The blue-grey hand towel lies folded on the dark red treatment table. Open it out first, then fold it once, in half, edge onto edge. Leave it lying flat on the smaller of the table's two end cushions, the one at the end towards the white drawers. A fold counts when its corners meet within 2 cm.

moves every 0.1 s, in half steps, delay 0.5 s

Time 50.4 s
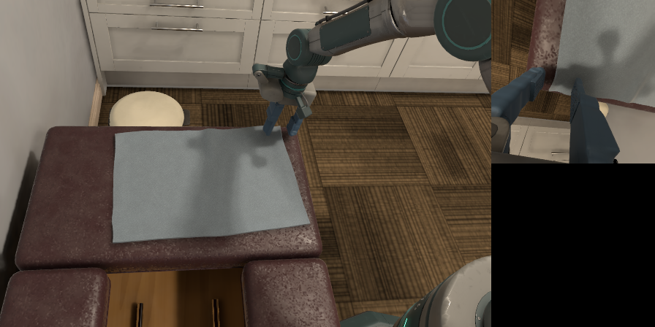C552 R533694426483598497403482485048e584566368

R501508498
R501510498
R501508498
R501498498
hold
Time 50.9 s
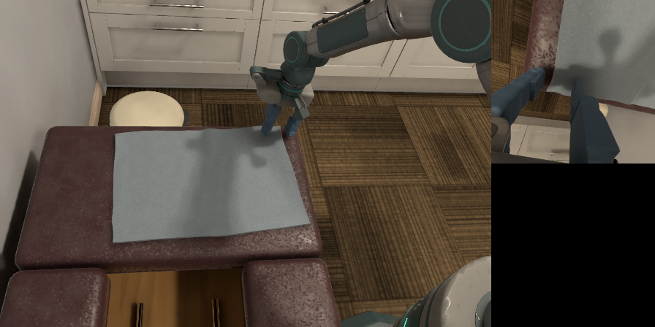C552 R532695426483599498403483484048e583567368

hold
hold
hold
hold
R501498498500500500494
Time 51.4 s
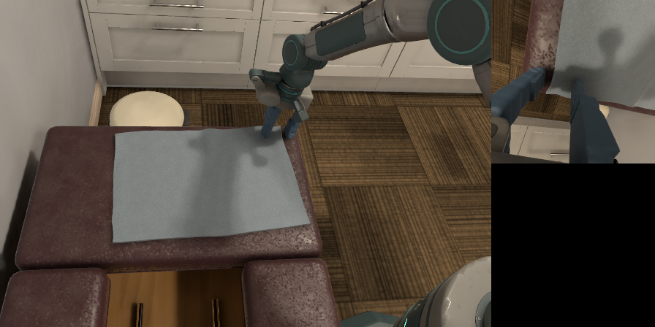C552 R532696426483599498403483484048e582568369

hold
R499498497499500502488
R499496497501500504500
R501496498500500506494
R501496498500500506500
R501498498499500508493
R501498498498500512500
R503498499497500516494
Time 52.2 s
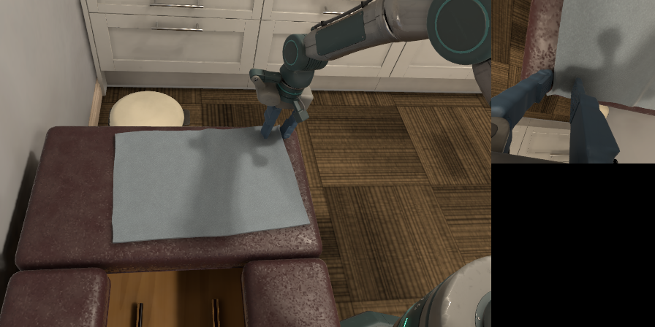C552 R532696426482598497403482484036e583568369

R501498498495500520500
R501498498497500522494
R501498496497500520500
R501496496497500516490
R501496498499500510500
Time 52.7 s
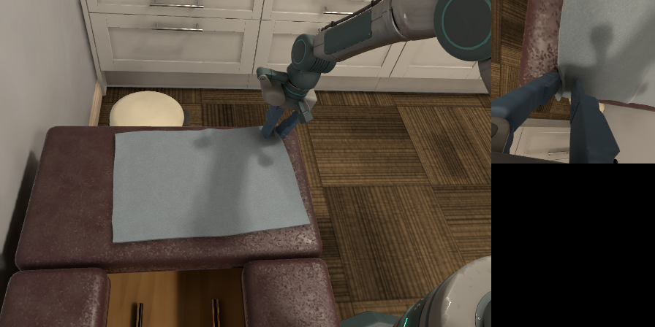C552 R532696426473596496405472485017e586567370

hold
hold
hold
hold
R499490497
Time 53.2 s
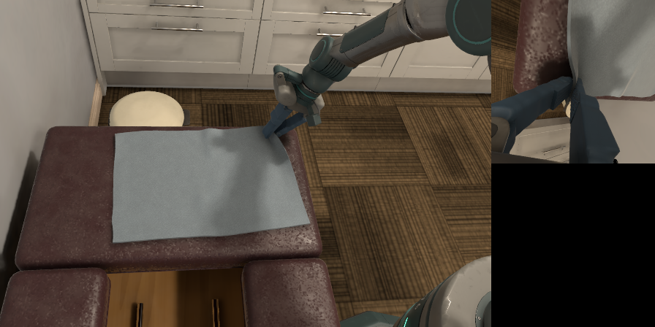C552 R532696426458590494411457486003e590568373

R494478498501500498500
R484460497503500492500
R477444494506500483500
R465428490512500472500
R456418491514502465500
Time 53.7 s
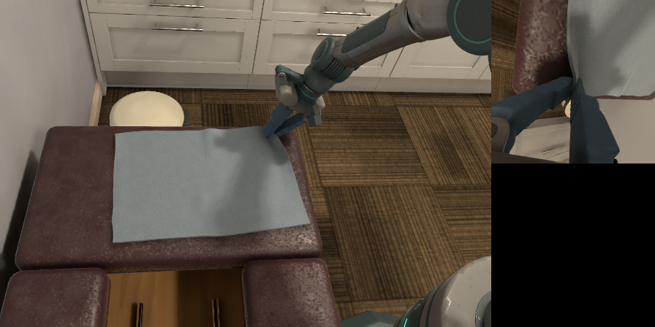C552 R532695426458590494411457486003e590567373

R446418492515502463500
R437424491515502469500
R426434488511502480500
R417442484507502492500
R408456484506500500500
